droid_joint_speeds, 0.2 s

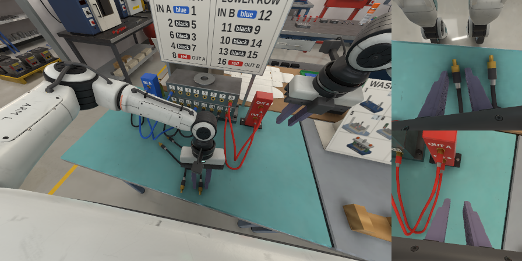R joints 88 51 -75 114 79 -96 67, 483 -228 1048, 29 -3 -96, -11 -99 0, 25. L joints 85 18 -107 108 97 -72 -86, 286 21 865, -29 -3 -96, -12 99 0, 32. Torso joints 405. Base. Head 10 52. Camera 144 13 1367, 61 11 -79, 17 -98 0

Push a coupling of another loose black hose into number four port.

[0.00, 0.00, 0.00, 0.00, 0.00, 0.00, 0.00, 0.81, 0.00, 0.01, 0.01, -0.01, 0.02, -0.01, -0.02, 0.75, 0.000, 0.000, 0.000, 0.00, 0.00, 0.00]
